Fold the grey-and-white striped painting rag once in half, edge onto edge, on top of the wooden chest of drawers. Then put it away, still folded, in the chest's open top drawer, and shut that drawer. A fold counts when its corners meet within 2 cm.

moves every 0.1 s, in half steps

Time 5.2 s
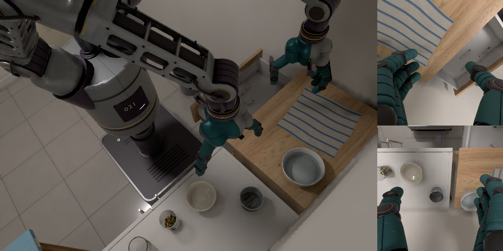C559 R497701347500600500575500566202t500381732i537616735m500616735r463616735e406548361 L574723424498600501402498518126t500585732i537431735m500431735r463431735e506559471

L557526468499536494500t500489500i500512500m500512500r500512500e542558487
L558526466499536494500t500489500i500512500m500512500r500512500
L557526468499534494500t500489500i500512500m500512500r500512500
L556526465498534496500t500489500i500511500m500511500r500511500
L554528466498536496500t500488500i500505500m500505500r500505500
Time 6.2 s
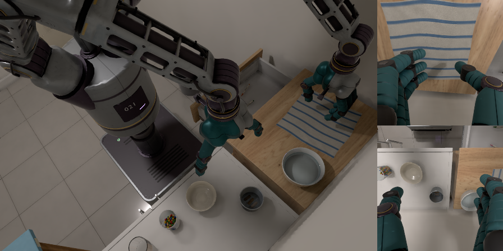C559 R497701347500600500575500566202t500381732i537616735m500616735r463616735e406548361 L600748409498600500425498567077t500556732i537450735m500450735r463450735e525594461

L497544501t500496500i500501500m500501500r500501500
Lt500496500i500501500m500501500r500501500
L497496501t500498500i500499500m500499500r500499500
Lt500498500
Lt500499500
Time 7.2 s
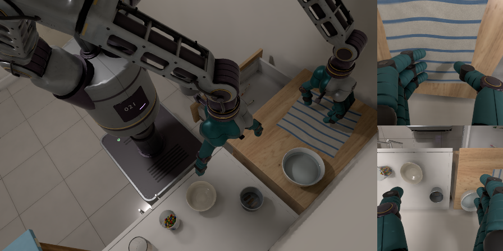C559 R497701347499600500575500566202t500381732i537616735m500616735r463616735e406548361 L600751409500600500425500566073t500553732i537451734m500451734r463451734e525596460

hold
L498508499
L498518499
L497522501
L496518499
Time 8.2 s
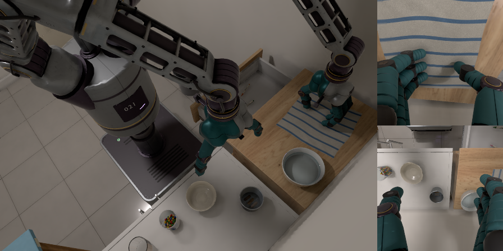C559 R497701347499600500575500566202t500381732i537616735m500616735r463616735e406548361 L600758409500600500425500566073t500552732i537451734m500451734r463451734e526601459

hold
Lt500499500
L495500504e504514508
L488500511500504500500
L481500521500506500500
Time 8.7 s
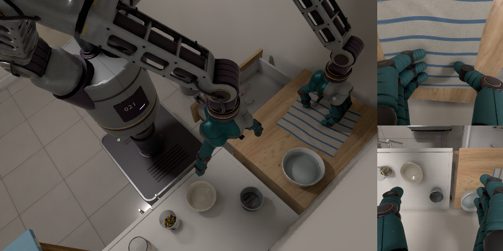C559 R497701347499600500575500566202t500381732i537616735m500616735r463616735e406548361 L599758410500600500426500568072t500551732i537451734m500451734r463451734e527601460

L473500530500508500500i500500501
L470500535500510500500t500501501m500500501r500499501
L469502537500510500500r500500501
L470502535500510500500
L472502532502508501500t500502501i500501500r500501500
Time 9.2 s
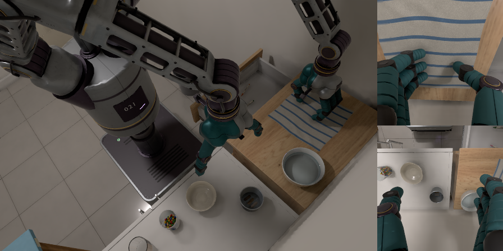C559 R497701347499600500575500566202t500381732i537616735m500616735r463616735e406548361 L592758419501600500433501574070t500550732i537450735m500450735r463450735e525594467

L477502528502506501500t500503501
L483502518t500504501
L490502508499502502500m500500499
Li500501499
Lt500504500
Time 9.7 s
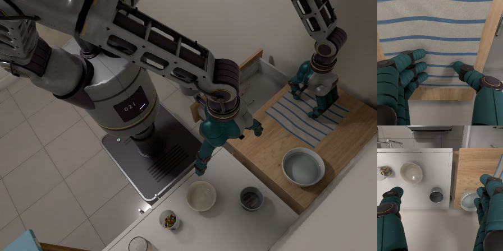C559 R497701347499600500575500566202t500381732i537616735m500616735r463616735e406548361 L590757421500600500434500575071t500551732i537451735m500451734r463451735e525592469

L498498503t500505500r500499499
L507476512i500499500
L518452524
L535456537500500500500t500499500
L546480547
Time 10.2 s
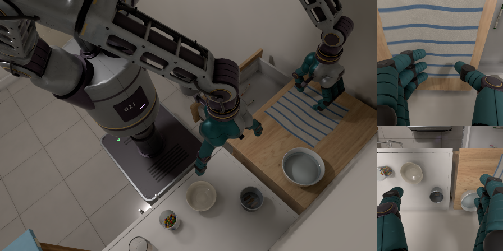C559 R497700347499600500575500566202t500381732i537616735m500616735r463616735e406548361 L596751428500600500434500576075t500554732i537451734m500451734r463450734e524589472

L545500544t500498500
L537500534
L520496518
L504494508
hold
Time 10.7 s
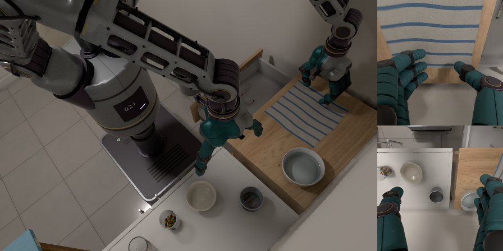C559 R497701347499600500575500566202t500381732i537616735m500616735r463616735e406548361 L603751433499600500434500575074t500553732i537451734m500451734r463450734e526595476

hold
hold
hold
hold
hold
L496496499
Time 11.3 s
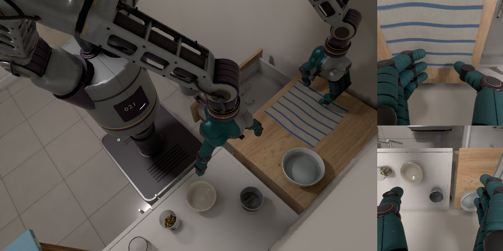C559 R497701347499600500575500566202t500381732i537616735m500616735r463616735e406548361 L603751433500600500434500575074t500553732i537451734m500451734r463450734e526594476

hold
hold
hold
L499506502
L501518503
L501522503
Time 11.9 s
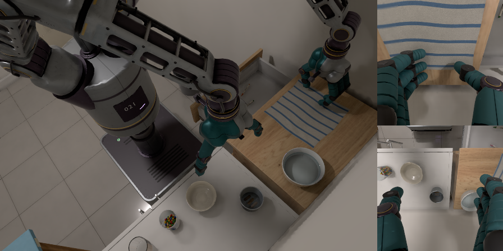C559 R497701347499600500575500566202t500381732i537616735m500616735r463616735e406548361 L603755434499600500434499575074t500553732i537451734m500451734r463450734e526596475

L502518501
L500512500
L496510499
L496504499
hold
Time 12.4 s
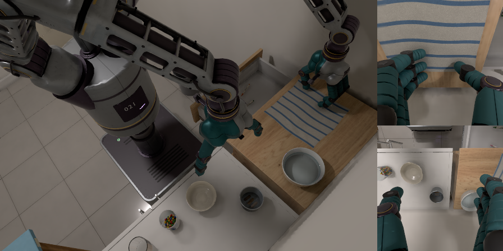C559 R497701347499600500575500566202t500381732i537616735m500616735r463616735e406548361 L603758434499600500434500575074t500553732i537450734m500451734r463450734e527599475

Lt500499500
Lm500499501
Lt500497500i500502500m500502500r500502500
L493502503t500499500i500500501m500500501r500500501
L491502506t500496499i500502500m500501500r500501500
L490502508t500493499i500503500m500503500r500503500
L489502510t500493499i500504499m500504499
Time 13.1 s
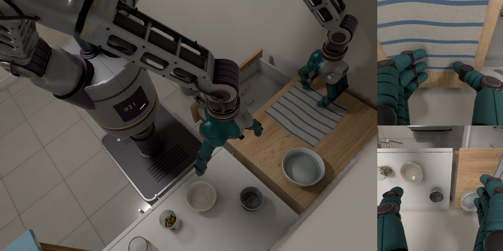C559 R497701347499600500575500566202t500381732i537616735m500616735r463616735e406548361 L603758435500600500434500575070t500550731i537451734m500451734r463451734e527598476

L489502510t500494499i500504499m500504499r500504499
L490502508t500495500i500504500m500504500r500504500
L490500508t500496500i500504500m500504500
L490500508t500497500i500504500m500504500r500503500
L490500508t500497500i500504500m500504500r500503500
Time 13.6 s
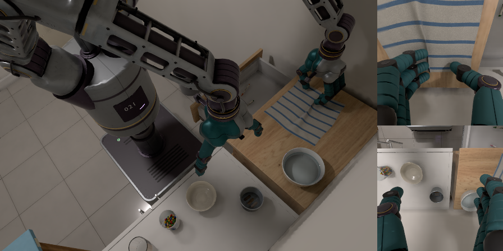C559 R497701347499600500575500566202t500381732i537616735m500616735r463616735e406548361 L601758436500600500434500575056t500542730i537456734m500457734r463456734e526597477

L489500510t500497500i500504500m500504500r500504500
L489500510i500504500
L489500510t500498500i500504500m500503500r500503500
Lt500498500i500504500m500503500r500503500
Lt500498500m500503500r500503500
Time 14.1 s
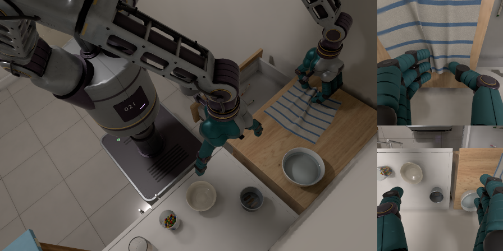C559 R497701347499600500575500566202t500381732i537616735m500616735r463616735e406548361 L600758438500600500434500575047t500537730i537462734m500462734r463461734e526595478

Lt500498500i500503500m500503500r500503500
Lt500498500
Lt500498500i500502500m500502500r500502500
L495500504t500501501i500500501m500500501r500499500
L492500504t500505502i500497501m500497501r500498501
L491500506t500513502i500491501m500490501r500491501
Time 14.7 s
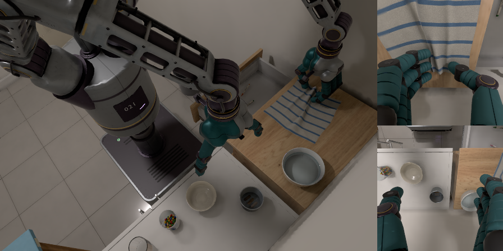C559 R497701347499600500575500566202t500381732i537616735m500616735r463616735e406548361 L599758438500600500434500575045t500537731i537463734m500463734r463462734e526595478

L490500508t500513502i500490501m500490501
Lt500514501i500490500m500490500
Lt500511501i500493500m500493500
Lt500509501i500495500
hold
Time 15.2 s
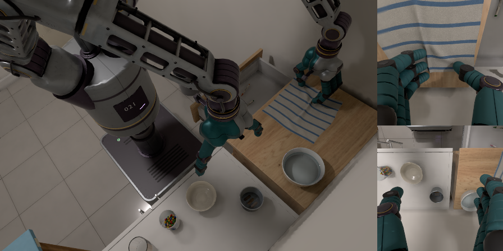C559 R497701347499600500575500566202t500381732i537616735m500616735r463616735e406548361 L599758439500600500434500575070t500550732i537452734m500452734r463455735e526595478

Lt500499500i500501500m500501500r500501499
Lt500494499i500503500m500503500r500503499
Lt500491499i500505500m500504500r500504499
hold
Lm500503500r500503500
Li500502500m500503500
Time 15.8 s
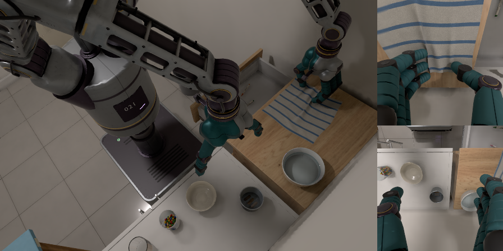C559 R497701347499600500575500566202t500381732i537616735m500616735r463616735e406548361 L599758439500600500434500575060t500544731i537456734m500455734r463459734e526595479

Li500502500
L496498502t500500501
L496490502e502508504
L497482501t500499500m500501500r500501500
L502480494t500496499i500503500m500503500r500503500
L506482487
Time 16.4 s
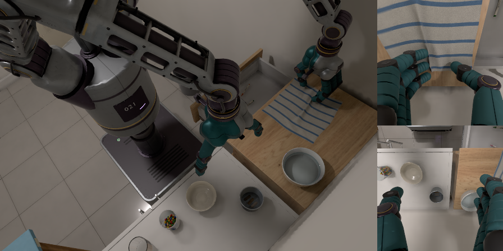C559 R497701347499600500575500566202t500381732i537616735m500616735r463616735e406548361 L599756439500600500434500575056t500543731i537458734m500457734r463461734e525594479

L509488487t500499501r500501501
L510494488t500495501i500506500m500506500r500505501
L509498489t500491501i500511500m500511500r500510500
L503500492t500490500i500511500m500511500r500505500
L501498496t500495500i500504500m500504500r500505500
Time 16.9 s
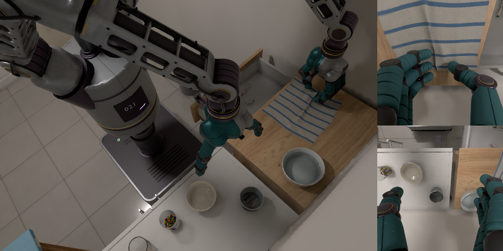C559 R497701347499600500575500566202t500381732i537616735m500616735r463616735e406548361 L602755436499600500434499575041t500535732i537466734m500466734r463468734e526596477

Lt500496500i500504500m500504500r500503500
Lt500499500i500501500m500501500r500501500
Lt500496499i500502500m500502500r500502500
L497498501t500501500i500499500m500499500r500501500
L497504501t500496499i500501500m500501500r500502500
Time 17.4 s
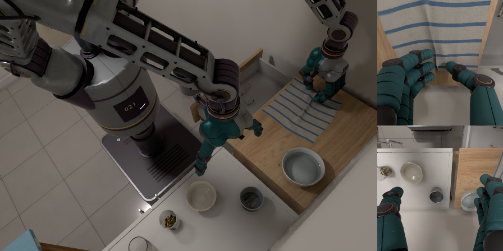C559 R497701347499600500575500566202t500381732i537616735m500616735r463616735e406548361 L602755435500600500434500575030t500530731i537471734m500471734r463472734e526596477

L497510501t500500501i500502500m500502500r500501500
L497512501t500497500i500502500m500501500r500502500
L497508501t500493498i500504499m500504499r500504499
Lt500501500i500501500m500501500r500499500
Lt500503501r500499500
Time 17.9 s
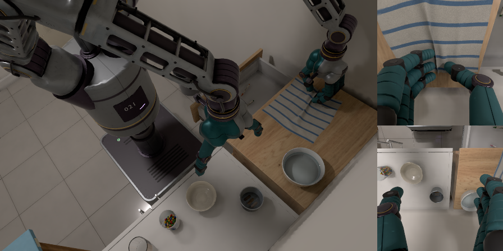C559 R497701347499600500575500566202t500381732i537616735m500616735r463616735e406548361 L602758435500600500434500575024t500526730i537474734m500474734r463474734e527598476

Lt500501502i500501501m500501501r500502501
Lt500502501i500499501m500498501r500499500
Lt500497500i500501500m500501500r500503500
Lt500491497i500505498m500505498r500505498
Lt500488496i500507498m500507498r500507498
Lr500506498
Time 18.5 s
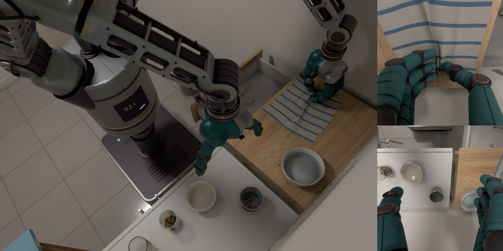C559 R497701347499600500575500566202t500381732i537616735m500616735r463616735e406548361 L602758435500600500434500575011t500518728i537479733m500479733r463479733e527598476

Lr500504499
Lt500496499i500503500m500503500r500503500
Lr500503500
Lt500497500i500503500m500502500
L496496499m500502500r500502500
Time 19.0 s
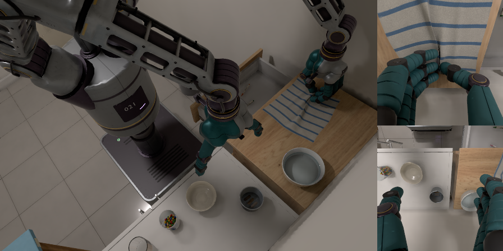C559 R497701347499600500575500566202t500381732i537616735m500616735r463616735e406548361 L602758435500600500434500575002t500513727i537483732m500482732r463484732e527598477

Lt500498500i500502500m500502500r500502500
L497494501t500498500i500502500m500503500r500502500
Lt500497500i500502500r500502500
Li500503500r500502500
L498494499m500503500r500502500
Lt500497499i500502500r500503500
Lt500496499i500502500m500505499
Li500502500
Lr500502500
Lt500495499i500502500m500506499
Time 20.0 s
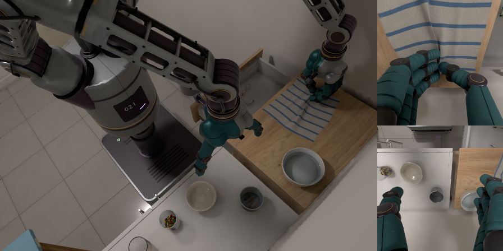C559 R497701347499600500575500566202t500381732i537616735m500616735r463616735e406548361 L602758435500600500434500575000t500511728i537489732m500484734r463490733e527598476

hold
Lt500495498r500501499
Lt500494498i500502500m500507498r500502500
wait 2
Lt500494498i500502500m500508498r500501500
Lt500493497r500501499
hold
Lm500509497r500501499
Lr500501500
hold
R499498502t500501500i500499500m500499500r500499500
R511502509498488499500t500507500i500493500m500493500r500493500 L496490499
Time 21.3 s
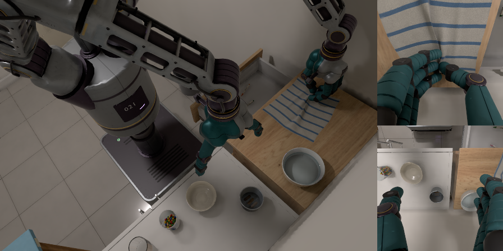C559 R497701347499600500575500566202t500381732i537616735m500616735r463616735e406549361 L602758435500600500434500575000t500510729i537492733m500484735r463494732e527598477

R527508520497472498500t500512500i500488500m500488500r500488500 L497482498
R537512527497464498500t500511500i500489500m500489500r500489500 L499470494
R539514528498462496500t500509499i500490499m500490499r500490499 L497464493i500501499
R538512525498462496500t500507499i500489499m500489499r500489499 L497458491
R536512526496464495500t500506500i500489500m500489500r500489500 L497454491
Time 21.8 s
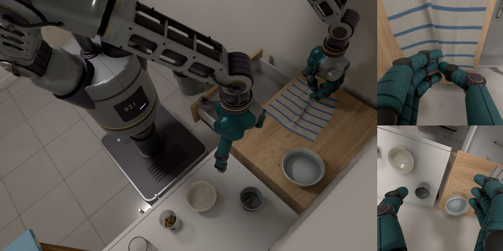C559 R507705353501600498550501587174t500396732i537598735m500598735r463598735e413554361 L602751434500600500434500575000t500509729i537493732m500483735r463494732e525593476

R537512527497466493500t500506500i500488500m500488500r500488500 L497448491
R537512527499464494500t500507500i500487500m500487500r500487500 L496446492
R538510525499464494500t500508500i500488500m500488500r500488500 L497444491
R537512524497464493500t500509500i500488500m500488500r500488500 L498444489
R537512527497464493500t500509499i500488500m500488500r500488500 L498444489
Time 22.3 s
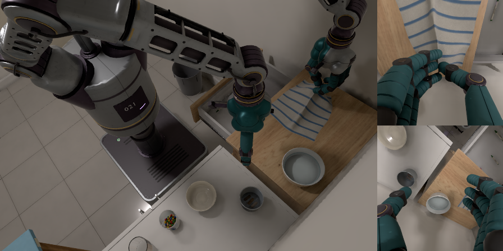C559 R519709360505600497517502599146t500406732i537580734m500580734r463580734e419561361 L602737431500600500434501575000t500509729i537493732m500483735r463494732e521584476

R537512527496464495500t500510499i500488500m500488500r500488500 L498442489
R538512525496466495500t500511500i500488500m500488500r500488500 L498442489e496490499
R538512525499466494500t500511500i500488500m500488500r500488500 L497444491e494490501
R538512525499464494500t500512500i500488500m500488500r500488500 L497446491e495490497
R536514526497464493500t500512500i500488500m500488500r500488500 L495446489e494490494
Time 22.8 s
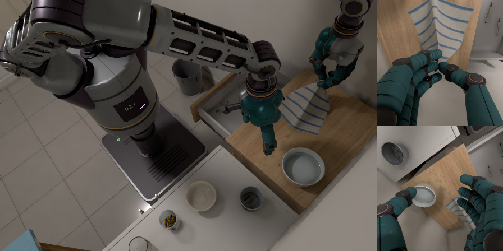C559 R530713367508600497482504598112t500421732i537562734m500562734r463562734e426569362 L602723428500600500434500575000t500509729i537493732m500483735r463494732e518577477

R538516530497466493500t500512500i500488500m500488500r500488500 L497460491e499500494
R542520535499466494500t500511500i500490500m500490500r500490500 L497482498
R553532547499470494500t500512500i500495500m500495500r500495500
R564546559499476494500t500512500i500496500m500496500r500496500
R569554567499480494500t500512500i500498500m500498500r500498500
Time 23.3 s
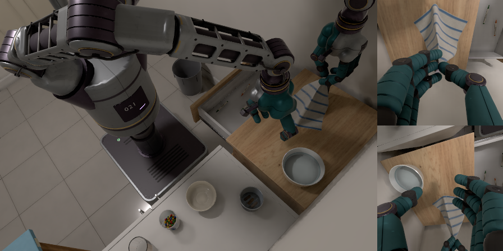C559 R545722378510599499453506588083t500438732i537549735m500549735r463549735e436582365 L602718427500600500434500575000t500509729i537493732m500483735r463494732e517575477

R569556567497480493500t500512500
R567554566497480493500t500504500i500497500m500497500r500497500
R563552565497482493500i500499500m500499500r500499500
R555546555498484492500t500501500
R544536546498486492500t500509498i500497499m500497499r500497499
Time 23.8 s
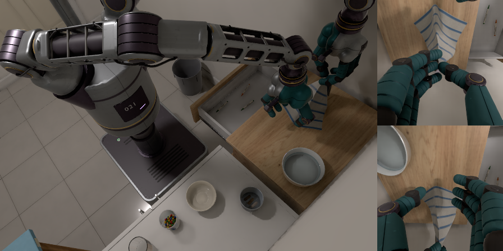C559 R561736394511599500438507579072t500446732i537547735m500547735r463547735e450606379 L602718427500600500434500575000t500509729i537493732m500483736r463494732e517575477

R526520526498492492500t500501500i500501500m500501500r500501500
R508504510t500502500
hold
hold
R496496499501500498500
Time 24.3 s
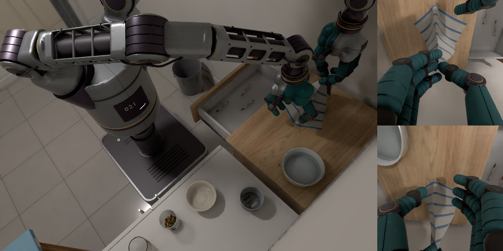C559 R566740399514599499435510575069t500450732i537547734m500547734r463547734e452609382 L602718427500600500434500575000t500509729i537493732m500483736r463494732e517575477

hold
hold
hold
hold
hold
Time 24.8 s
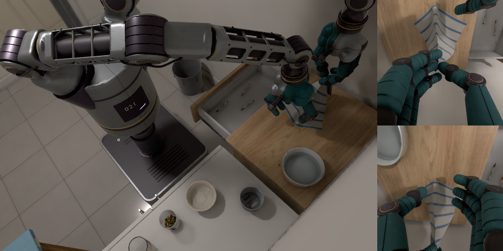C559 R566740399514599499435510575069t500450732i537547734m500547734r463547734e452609382 L602718427500600500434500575000t500509729i537493732m500483736r463494732e517575477

hold
hold
hold
hold
hold
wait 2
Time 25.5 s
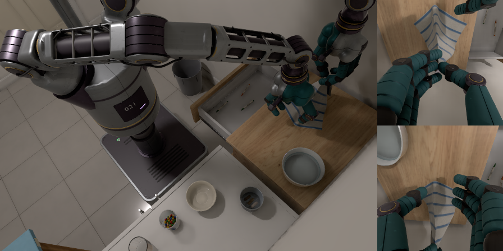C559 R566740399514599499435510575069t500450732i537547734m500547734r463547734e452609382 L602718427500600500434500575000t500509729i537493732m500483736r463494732e517575477

hold
hold
hold
hold
hold
hold
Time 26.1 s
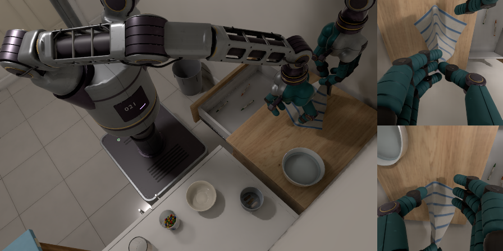C559 R566740399514599499435510575069t500450732i537547734m500547734r463547734e452609382 L602718427500600500434500575000t500509729i537493732m500483736r463494732e517575477

hold
hold
hold
hold
hold
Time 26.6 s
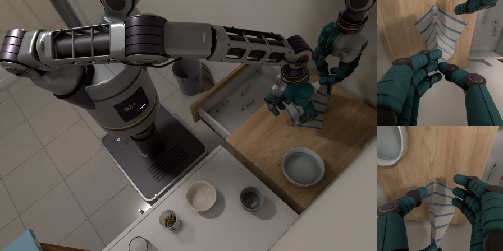C559 R566740399514599499435510575069t500450732i537547734m500547734r463547734e452609382 L602718427500600500434500575000t500509729i537493732m500483736r463494732e517575477

hold
hold
hold
hold
hold
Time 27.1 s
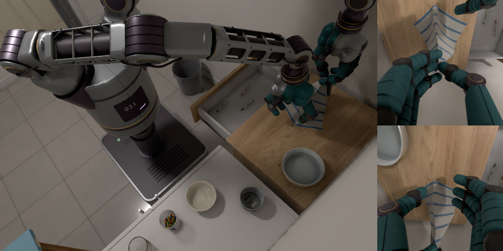C559 R566740399514599499435510575069t500450732i537547734m500547734r463547734e452609382 L602718427500600500434500575000t500509729i537493732m500483736r463494732e517575477

hold
hold
hold
hold
hold
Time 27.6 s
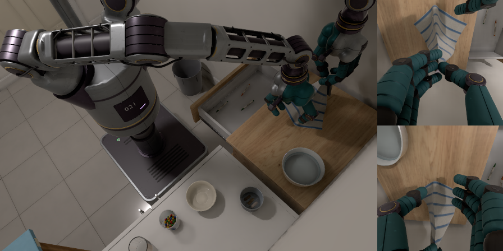C559 R566740399514599499435510575069t500450732i537547734m500547734r463547734e452609382 L602718427500600500434500575000t500509729i537493732m500483736r463494732e517575477

hold
hold
hold
hold
hold
